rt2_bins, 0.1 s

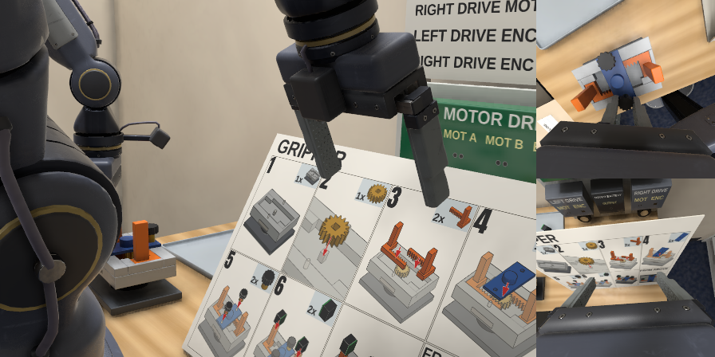R 352 -240 272, 42 0 -91, -1 -100 0, 110. L 302 241 101, -1 1 -100, -52 -85 -1, 25. Base. Camera -29 -571 379, 61 76 -22, 79 -62 1

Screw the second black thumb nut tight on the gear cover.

0 128 128 128 128 128 128 0 128 128 128 128 128 97 213 128 128 128
